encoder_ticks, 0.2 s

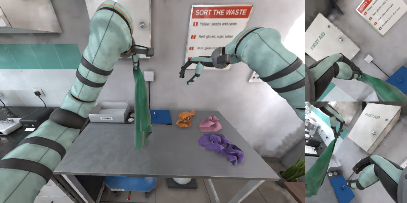R joints 82 62 -33 98 110 -80 52, 519 -121 476, 19 40 -90, 80 47 37, 30, tips 12 18 105, 18 60 105, 4 60 106. L joints 89 26 -19 97 78 -143 96, 541 79 517, 48 0 -88, -88 0 -48, 0, tips 10 -36 105, 18 -40 105, 3 -43 106. Torso joints 334. Base. Head 2 27. Camera 110 2 600, 87 2 -50, 3 -100 0
2985,2748,1676,3167,3298,1138,2638,30,12,18,105,18,60,105,4,60,106,3055,2342,1829,3157,2931,426,3142,0,10,-36,105,18,-40,105,3,-43,106,334,0,0,2048,2065,2356

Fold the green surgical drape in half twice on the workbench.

2923,2772,1694,3187,3308,1182,2665,30,12,18,105,18,60,105,4,60,106,3056,2342,1829,3158,2932,424,3144,0,15,-57,96,16,-27,99,4,-34,101,334,0,0,2048,2065,2356
